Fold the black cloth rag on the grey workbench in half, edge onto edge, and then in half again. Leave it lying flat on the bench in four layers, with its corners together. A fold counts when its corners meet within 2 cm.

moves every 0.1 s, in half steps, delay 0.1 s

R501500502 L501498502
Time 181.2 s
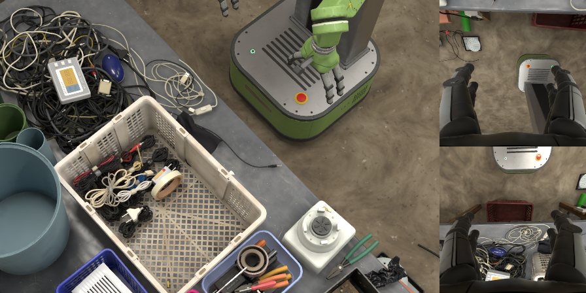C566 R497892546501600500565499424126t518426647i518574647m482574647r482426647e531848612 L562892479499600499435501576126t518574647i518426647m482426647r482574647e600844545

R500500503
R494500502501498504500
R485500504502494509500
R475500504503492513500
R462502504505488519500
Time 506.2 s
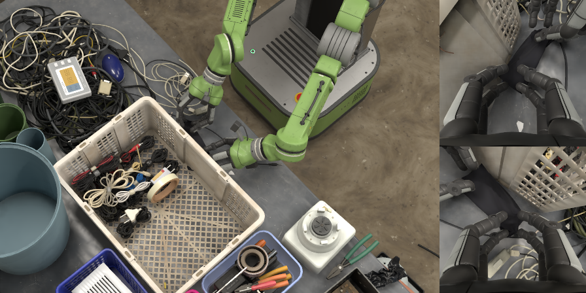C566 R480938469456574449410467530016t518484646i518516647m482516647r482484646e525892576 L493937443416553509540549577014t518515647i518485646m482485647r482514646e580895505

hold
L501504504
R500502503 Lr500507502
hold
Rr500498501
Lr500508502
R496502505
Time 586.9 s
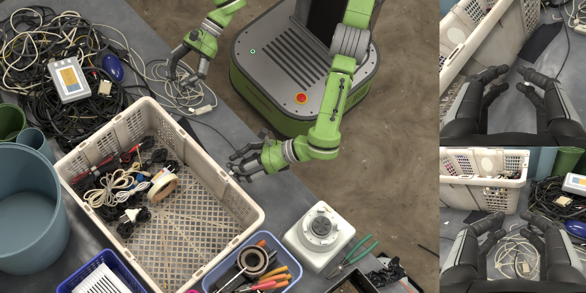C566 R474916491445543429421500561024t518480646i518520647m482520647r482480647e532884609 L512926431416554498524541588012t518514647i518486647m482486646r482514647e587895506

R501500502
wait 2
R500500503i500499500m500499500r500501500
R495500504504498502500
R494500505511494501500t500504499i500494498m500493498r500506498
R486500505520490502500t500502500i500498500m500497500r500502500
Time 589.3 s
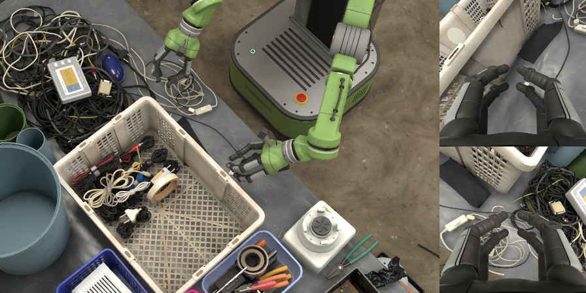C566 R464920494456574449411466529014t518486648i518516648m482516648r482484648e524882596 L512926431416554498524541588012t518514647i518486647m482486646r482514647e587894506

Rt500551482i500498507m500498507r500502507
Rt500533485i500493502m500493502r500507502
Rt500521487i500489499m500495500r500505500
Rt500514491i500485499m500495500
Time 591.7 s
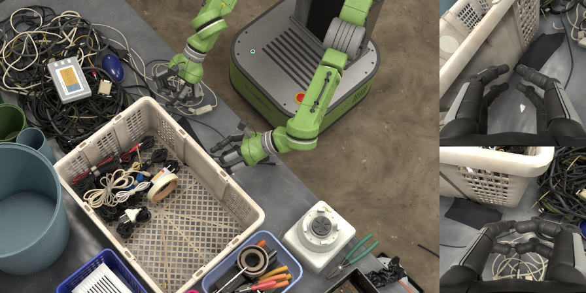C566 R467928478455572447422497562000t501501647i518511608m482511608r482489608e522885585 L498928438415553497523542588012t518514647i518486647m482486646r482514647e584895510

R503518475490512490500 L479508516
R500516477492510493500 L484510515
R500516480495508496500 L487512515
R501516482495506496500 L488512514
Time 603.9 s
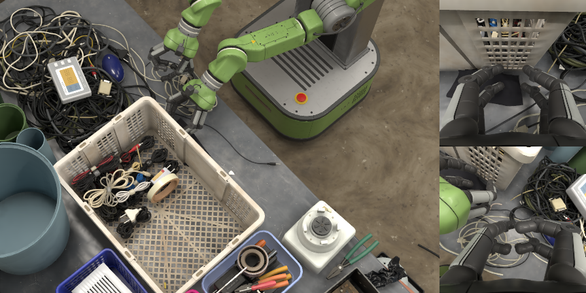C566 R463922496455574449411466530000t500500647i518511608m482511608r482489608e524884597 L470935465437555445434501575031t518524647i518477647m482476647r482523647e579896533

hold
L500500500
L502504499
L503508500
L504510499501500502500
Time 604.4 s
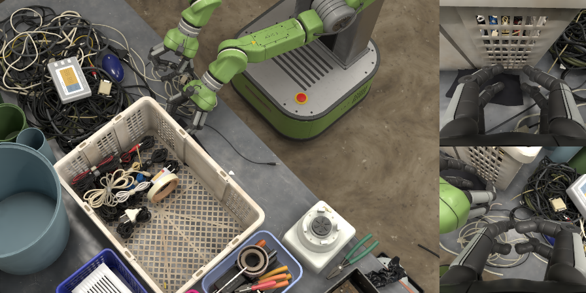C566 R463922496455574449411466530000t500500647i518511608m482511608r482489608e524884597 L471936465437555445434501575031t518524647i518477647m482476647r482523647e579896533

L504508499
L503506500
L501504502
hold
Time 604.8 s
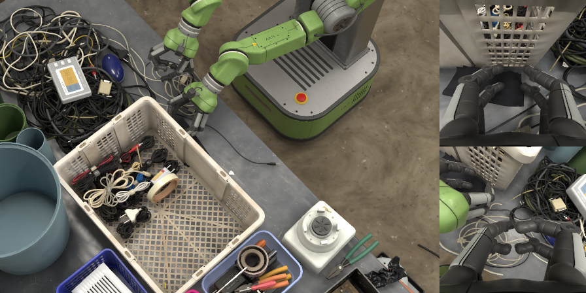C566 R463922496455574449411466530000t500500647i518511608m482511608r482489608e524884597 L471937465437555445434500575031t518524647i518477647m482476647r482523647e580896533

hold
hold
hold
L500500500
L500504500
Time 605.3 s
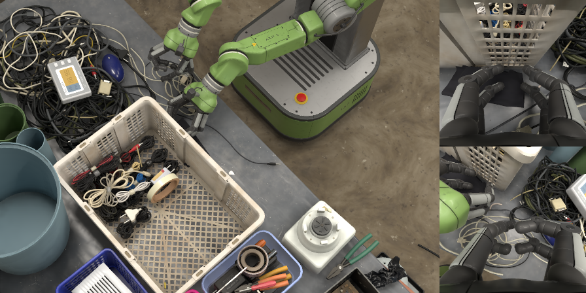C566 R463922496455574449411466530000t500500647i518511608m482511608r482489608e524884597 L471938465437555445434500575031t518524647i518477647m482476647r482523647e580897533

L501506502
L501506502
L501508502
hold
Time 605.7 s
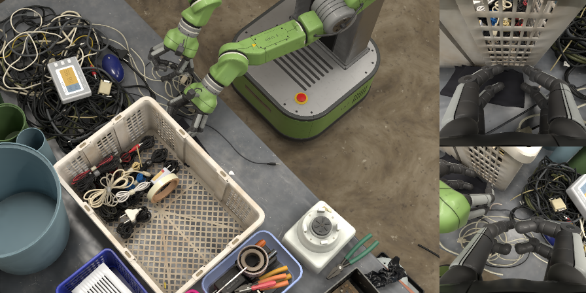C566 R463922496455574449411466530000t500500647i518511608m482511608r482489608e524884597 L471938464437555445434500575031t518524647i518477647m482476646r482523647e579897533

hold
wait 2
L503508500t500496500i500504500m500503501r500497501
L504508499t500494500i500506500m500504500r500495500
Lm500505500
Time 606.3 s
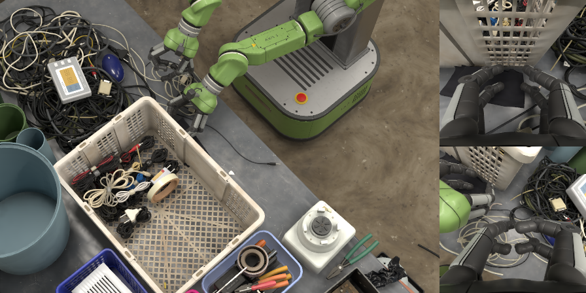C566 R464922496455574449411466530000t500500647i518511608m482511608r482489608e524884597 L471938464437554445434500575030t518523647i518477647m482476646r482523647e579897533

L506510498t500494500i500506500m500505500r500494500
L506508498t500494500i500506500m500505500r500494500
L506508498t500494500i500506500m500505500r500494500
L506508498t500494500i500506500m500505500r500493500
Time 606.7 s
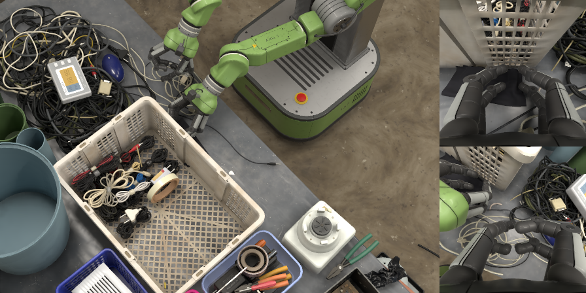C566 R463922496455574449411466530000t500500647i518511608m482511608r482489608e524884597 L471938464437554445434500575015t518515647i518484647m482480647r482519647e580897533

L506508498t500494500i500506500m500505500r500493500
Lt500494500i500506500m500505500r500493499
Lt500494500i500506500m500505500r500492499
Lt500494500i500506500m500506500r500492499
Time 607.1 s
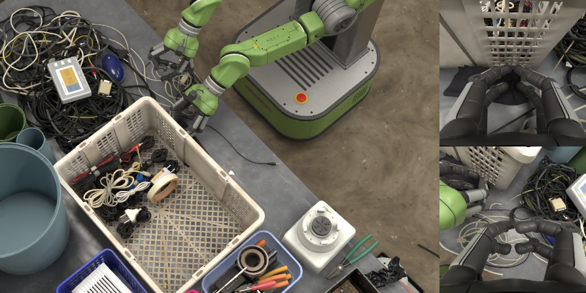C566 R463922496455574449411466530000t500500647i518511608m482511608r482489608e524884597 L472938463436554445434499575001t518508647i518491647m482485647r482515648e580897533

Lt500494499i500507499r500493499
Lt500494499i500508499m500506500r500494500
Lm500506499r500494499
Li500507498m500507500r500494500
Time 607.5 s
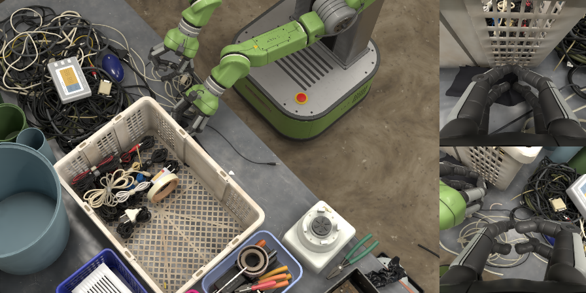C566 R464922496455574449411466530000t500500647i518511608m482511608r482489608e524884597 L472938463437554445434500575000t518505648i518493649m482489647r482507647e580897532

Lm500507499r500494499
L501510502t500493497i500510496m500506498r500495498
L501510502t500489495i500515493m500511495r500489495
Lt500487494i500519491m500515493r500485493
Lt500487494r500486493
Li500519491r500486493
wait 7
L501508502t500486493i500521489m500518492r500484492
L498508501t500483491i500526486m500523489r500479489
L493504501t500482490i500527485m500523488r500478488
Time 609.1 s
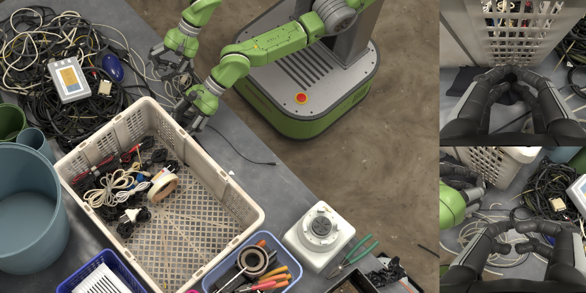C566 R464922496455574449411466530000t500500647i518511608m482511608r482489608e524884597 L472938463437554445434500575000t518504648i518493649m482489648r482505648e580897532

L492502499
L493494498503502500500m500523488
L499488496505502504500
L505482494508500507500
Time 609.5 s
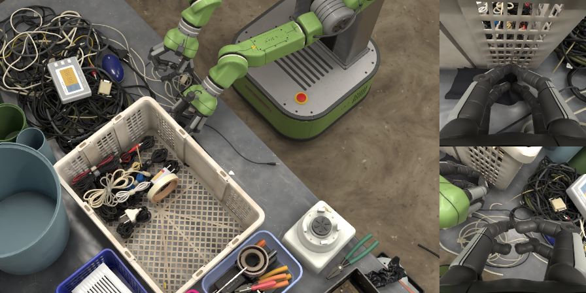C566 R463922496455574449411466530000t500500647i518511608m482511608r482489608e524884597 L470938463437555446435500576000t518503648i518494649m482490648r482505647e579896532

L510478490512500509500
L515478486515500513500
L518480484517500515500
L515486486514500512500
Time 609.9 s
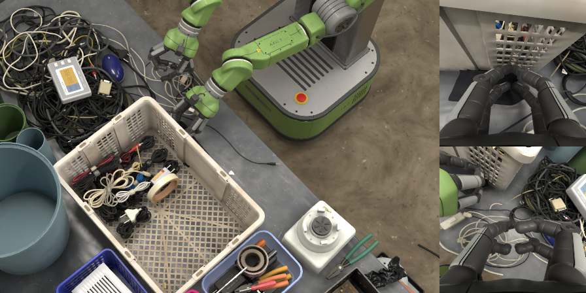C566 R463922496455574449411466530000t500500647i518511608m482511608r482489608e524884597 L472934461433555450435489575000t518503648i518494649m482490647r482505647e580895531

L510488490509500508500
L505492496504500505500
hold
hold
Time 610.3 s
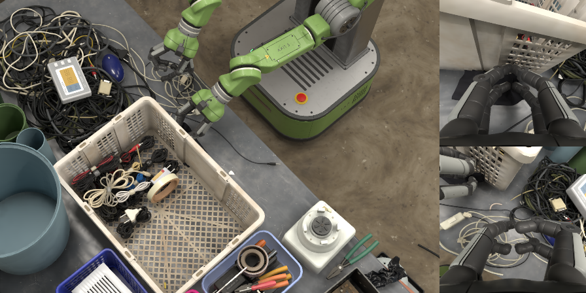C566 R463922496455574449411466530000t500500647i518511608m482511608r482489608e524884597 L474932458430554454436480574000t518503648i518493649m482490647r482505647e582895531

L500500500
hold
hold
L501498502
hold
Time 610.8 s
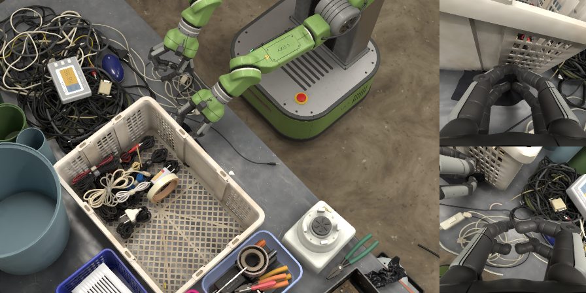C566 R463922496455574449411466530000t500500647i518511608m482511608r482489608e524884597 L474932458430554454436480574000t518503648i518494649m482490647r482505647e582895530

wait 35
L503496498504500505500
L508494494509500508500
L513494487514500512500
L517490482518500517500
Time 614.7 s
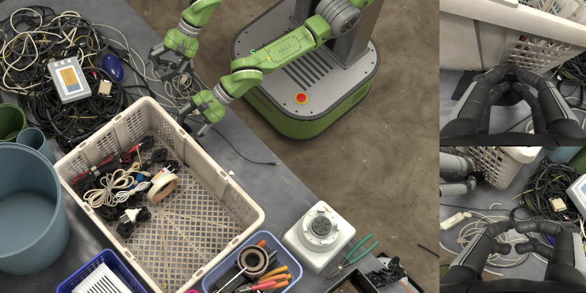C566 R463922496455574449411466530000t500500647i518511608m482511608r482489608e524884597 L474932458428554456437476573000t518503648i518494649m482490647r482505647e582895530

L518488478523498520500
L517488477524498522500
L517490477524500522500
L517492477523500523500
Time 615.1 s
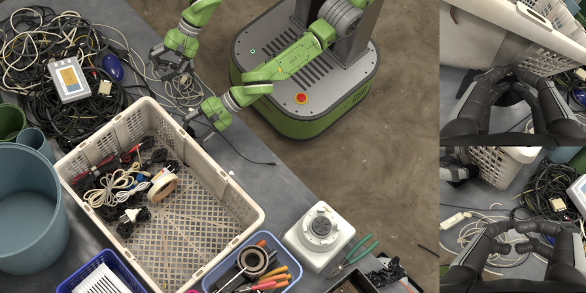C566 R464922496455574449411466530000t500500647i518511608m482511608r482489608e524884597 L478930454422550463440457568000t518503648i518494649m482490647r482505647e584895529

L516496478523500523500
L515502481523500520500
L515504481523500520500
L515506481524500522500
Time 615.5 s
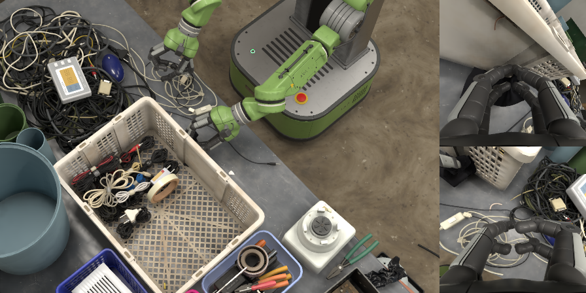C566 R464922496455574449411466530000t500500647i518511608m482511608r482489608e524884597 L481930450415544471448438559000t518504648i518494649m482490647r482505647e585897526

L515508481523500520500
L514506482520500520500
L510504487517500515500
L505502491511500511500
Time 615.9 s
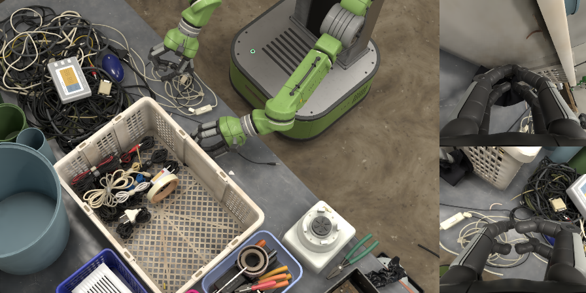C566 R464922496455574449411466530000t500500647i518511608m482511608r482489608e524884597 L484931446409535478458422547000t518504648i518494649m482490647r482505648e585899522

L502500496
hold
hold
hold
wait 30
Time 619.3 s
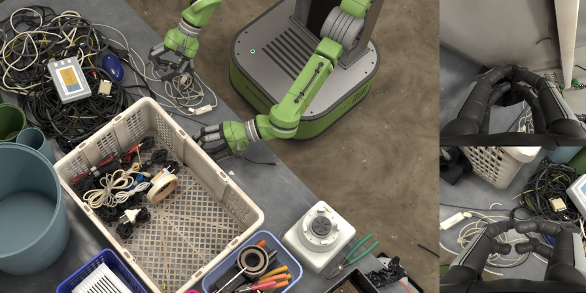C566 R464922496455574449411466530000t500500647i518511608m482511608r482489608e524884597 L485931445407532479462418543000t518504648i518494649m482490647r482505648e585899521

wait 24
L501498502
L505498504
L508500507
L506500508
hold
L502498503
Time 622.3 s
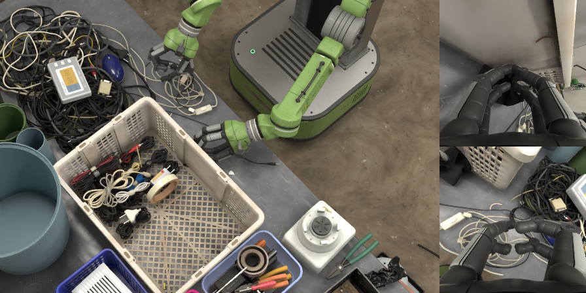C566 R464922496455574449411466530000t500500647i518511608m482511608r482489608e524884597 L486932445407532479462418543000t518503648i518494649m482490647r482505648e586899522

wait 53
Lt500483491
Lt500489493i500519489m500516492r500485491
Lt500504498i500502496m500503497r500501497
Lt500515499i500488498m500492499r500513499
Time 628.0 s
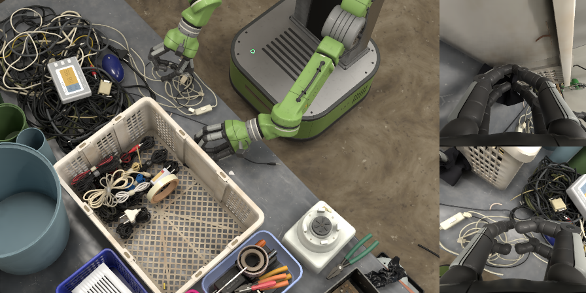C566 R464922496455574449411466530000t500500647i518511608m482511608r482489608e524884597 L486932445407532479462418543000t518504648i518494649m482490647r482506648e586899522

Lt500515500i500486499m500489500r500515500
Li500487500m500488501r500515501
Lt500505500m500494501r500507500
Lr500501500
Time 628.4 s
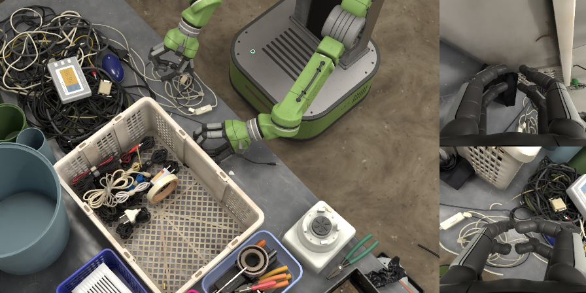C566 R464922496455574449411466530000t500500647i518511608m482511608r482489608e524884597 L486931445407532479462418543020t518519647i518483647m482482646r482519647e586899522

Lr500499500
hold
L500496500
L505494496
L508492494
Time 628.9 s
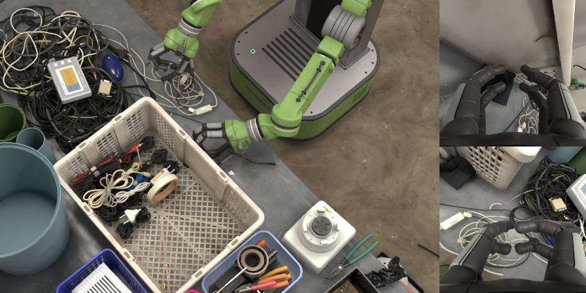C566 R464922496455574449411466530000t500500647i518511608m482511608r482489608e524884597 L486931445407532479462418543024t518520647i518480647m482479647r482520647e586899522

L511490491
L514488489
L517486487
L518486484
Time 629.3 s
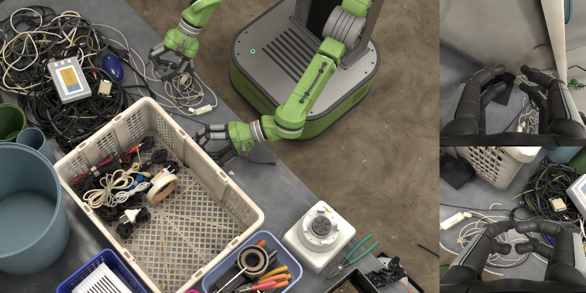C566 R464922496455574449411466530000t500500647i518511608m482511608r482489608e524884597 L489930443407532479462418543024t518520647i518480647m482479647r482520647e586899521

L519484482
L524484482
L528484481
L533482477
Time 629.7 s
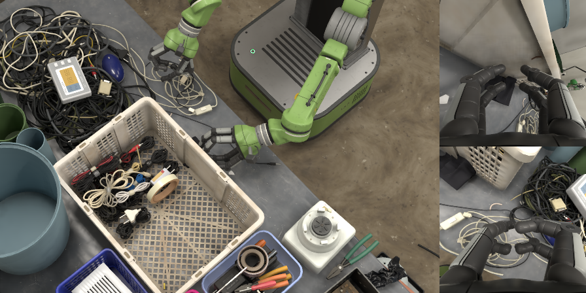C566 R464922496455574449411466530000t500500647i518511608m482511608r482489608e524884597 L493927439407532479462418543024t518520647i518480647m482479647r482520647e587898520

L537482476
L544484476
L553488477
L556492477
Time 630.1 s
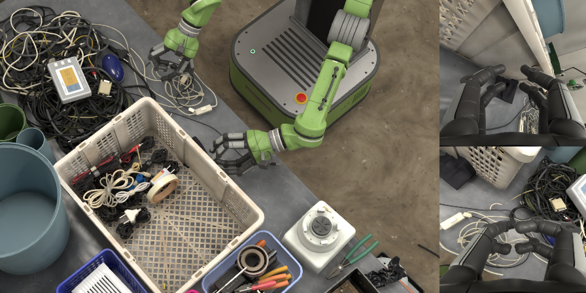C566 R464922496455574449411466530000t500500647i518511608m482511608r482489608e524884597 L501923434407532479462418543024t518520647i518480647m482479647r482520647e588897518

L547494482
L531494488
L516496495
hold
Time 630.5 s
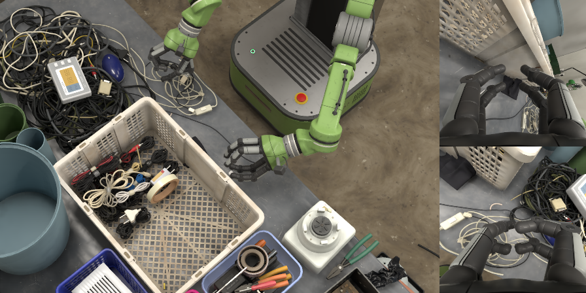C566 R464922496455574449411466530000t500500647i518511608m482511608r482489608e524884597 L510923430407532479462418543024t518520647i518480647m482479647r482520647e590897516

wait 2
Lt500502501i500498501m500498501r500502501
Lt500514504i500486504m500487504r500514504
Lt500531504i500467504m500468504r500533504
Lt500542501i500454500m500455500r500545500
